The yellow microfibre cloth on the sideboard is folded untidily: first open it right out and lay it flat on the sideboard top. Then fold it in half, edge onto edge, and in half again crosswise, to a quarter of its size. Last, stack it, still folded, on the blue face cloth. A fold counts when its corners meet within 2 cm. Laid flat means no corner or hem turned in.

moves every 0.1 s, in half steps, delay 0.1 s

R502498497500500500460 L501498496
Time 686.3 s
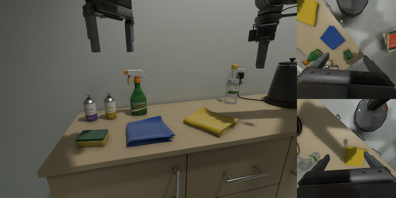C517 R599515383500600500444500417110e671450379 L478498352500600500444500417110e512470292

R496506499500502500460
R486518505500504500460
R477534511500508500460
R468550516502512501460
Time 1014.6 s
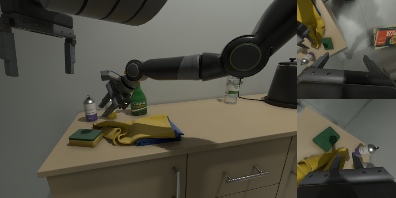C517 R454551383432571518457441569036e559504343 L443509332485599496462491408110e494482280

R519490494511478481500
R522490494511476478500
R523490492511476478500
R523490492511476478500
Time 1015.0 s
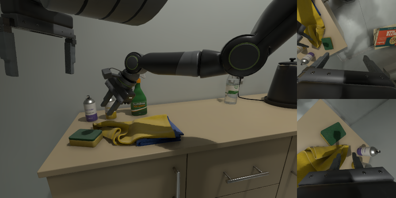C517 R458549382441580513437444554036e558503344 L443509332485599496462491408110e494482280

R525492493512476477500
R524494495512474477500
R524494495511474478500
R526494494511474478500
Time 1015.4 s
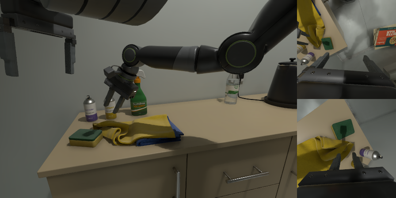C517 R463548381453588510419453536036e557501345 L443509332485599496462491408110e494482280

R526494494510474480500
R525496493509472484500
R524498495507468490500
R524500495506466492500
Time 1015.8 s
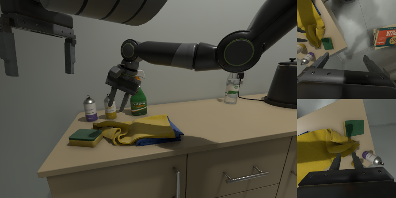C517 R468548380462592507409461513036e557501346 L443509332485599496462491408110e494482280

R524498495506466492500
R525500493506466492500
R525500493505466494500
R526502494505466494500
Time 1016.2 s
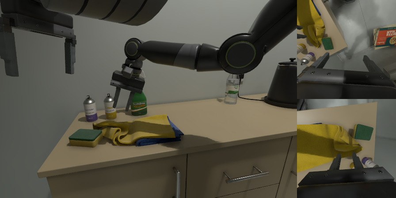C517 R473548379466594502407466487036e559502347 L443509332485599496462491408110e494482280

R527504497506466492500
R525504496506466492500
R524504495506468492500
R524504495505468494500
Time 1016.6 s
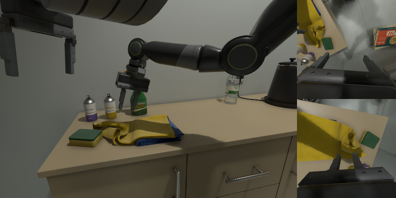C517 R478549379471596498412473462036e560503348 L443509332485599496462491408110e494482280

R522502496505470494500
R520502497504478495500
R514500498502486497500
R508500499502492497500
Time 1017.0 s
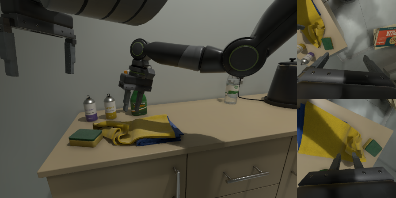C517 R482550379475597496419477446036e562504348 L443509332485599496462491408110e494482280

hold
R500498497500500500500
hold
R502498497502494501492
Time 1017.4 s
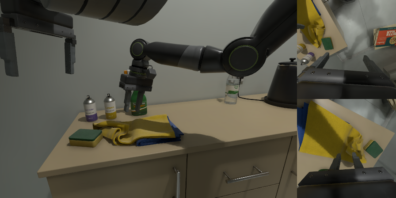C517 R482550379476597496420478445036e561504348 L443509332485599496462491408110e494482280

R504498498510458503500
R501498498520418503500
R501498498525402503500
R501496498525398503500
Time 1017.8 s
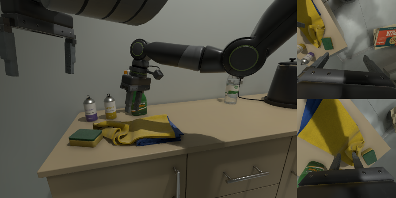C517 R482550379476597496458486410028e561504348 L443509332485599496462491408110e494482280

R502498497524398505500
R501498498524398505500
R503498500526398504500
R501496498526400504500
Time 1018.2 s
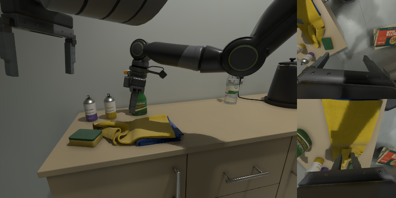C517 R482550379476597496535505406028e561504349 L443509332485599496462491408110e494482280

R502498497525400503500
R502498497524398505500
R501498498524398505500
R501500498525406503500
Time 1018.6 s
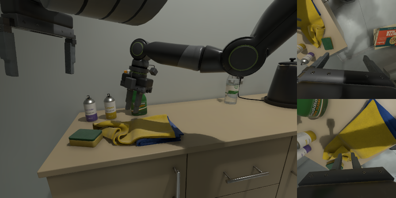C517 R482550379476597495589520460028e561503349 L443509332485599496462491408110e494482280

R498504496516440499500
R493510490506476492500
R485518487503492485500
R482524484504494481500
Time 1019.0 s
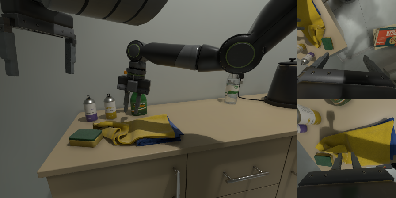C517 R480553377483599497598516488028e556500348 L443509332485599496462491408110e494482280

R482524484505492479500
R483520485505492479500
R489514487503496485500
R494508491504498491500
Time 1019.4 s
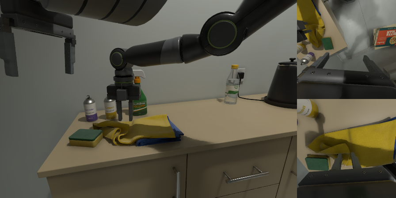C517 R476558375498600499600502494028e544487348 L443509332485599496462491408110e494482280

R502502494
R505496496
hold
hold
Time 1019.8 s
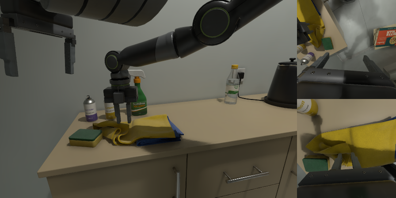C517 R475559374500600501600500494028e542484348 L443509332485599496462491408110e494482280

hold
hold
R508494496
R511494495
hold
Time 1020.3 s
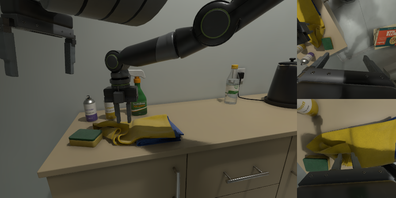C517 R476559374500600501600500494028e543485348 L443509332485599496462491408110e494482280

hold
hold
R504498498500498507497
R506498499499500514500
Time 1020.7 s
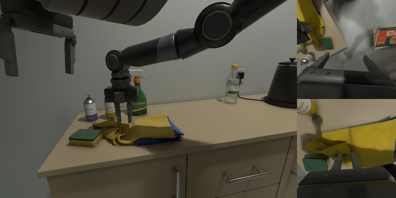C517 R475559374498600500600502495028e544488348 L443509332485599496462491408110e494482280

R512498501502500521500
R512496504502500528500
R510498503501500533500
R509498504502500534500
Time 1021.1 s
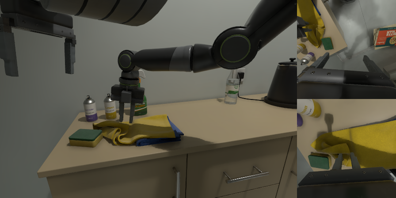C517 R477559375478597501597522495025e557502344 L443509332485599496462491408110e494482280

R509498504502500534500
R508498503500500534500
R508498503501500533500
R506496505502500531500
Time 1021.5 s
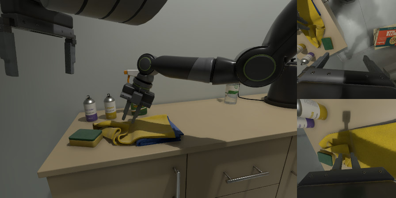C517 R479559376454589502588546495025e570511342 L443509332485599496462491408110e494482280

R503500502501500523500
R499506502501500516500
R493514500
R488520499
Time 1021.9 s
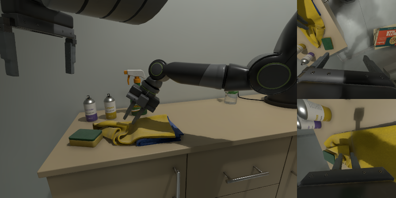C517 R478560377443582502582557495025e575514341 L443509332485599496462491408110e494481280

R485518497
R487516498
R494510498
hold
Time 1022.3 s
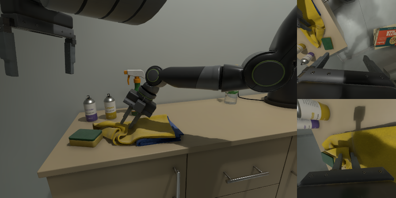C517 R475564377443582502582557495025e572513342 L443509332485599496462491408110e494482280

hold
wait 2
R498498499
R496500499
hold
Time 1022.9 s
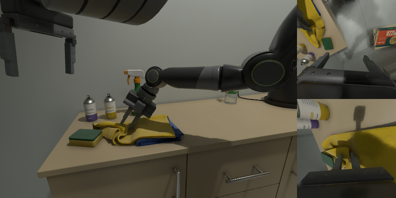C517 R475565377443582502582557495025e571512342 L443509332485599496462491408110e494482280

hold
hold
R502498497500500500497
hold
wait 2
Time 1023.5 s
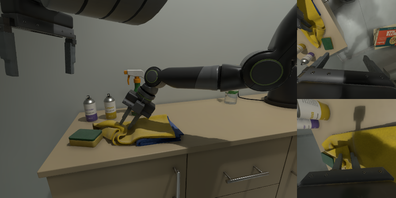C517 R475565377443582502582557495025e571512342 L443509332485599496462491408110e494482280

hold
R503498500500500500497
hold
R501498498500500500497
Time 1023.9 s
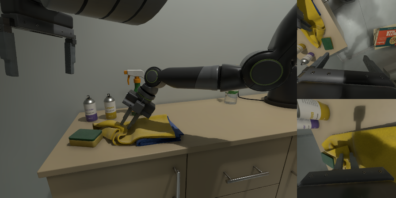C517 R475565378443582502582557495019e571512342 L443509332485599496462491408110e494482280

hold
R501496498500500500497
hold
R501498498500500500497
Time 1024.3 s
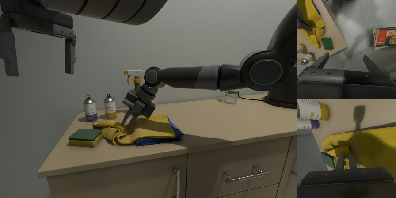C517 R475565378443582502582557495013e571512342 L443509332485599496462491408110e494482280

hold
R502498497502500501497
hold
R502498497500500500497
